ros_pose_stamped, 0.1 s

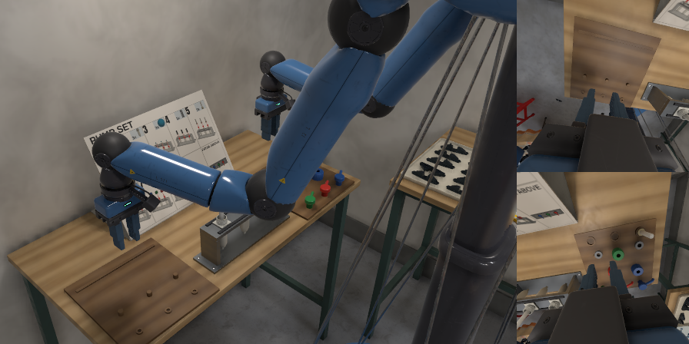R 564 -182 971, 0 0 -100, 0 -100 0, 26. L 481 412 983, 0 0 -100, 0 -100 0, 30. Base. Camera -261 859 1710, 53 -64 -55, -76 -65 2
right_pose: {position: {x: 0.5642, y: -0.1819, z: 0.9709}, orientation: {x: -1.000, y: 0.000, z: 0.001, w: 0.002}}
right_gripper: {position: 0.0258}
left_pose: {position: {x: 0.4808, y: 0.4122, z: 0.9827}, orientation: {x: 1.000, y: -0.002, z: 0.001, w: 0.001}}
left_gripper: {position: 0.0296}
base: {forward: 0.0000, left: 0.0000, turn_left: 0.000}

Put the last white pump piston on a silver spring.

right_pose: {position: {x: 0.5711, y: -0.2223, z: 0.9625}, orientation: {x: -1.000, y: 0.001, z: 0.000, w: 0.000}}
left_pose: {position: {x: 0.4811, y: 0.4121, z: 0.9826}, orientation: {x: 1.000, y: -0.002, z: 0.001, w: 0.001}}
base: {forward: 0.0000, left: -0.0001, turn_left: 0.000}
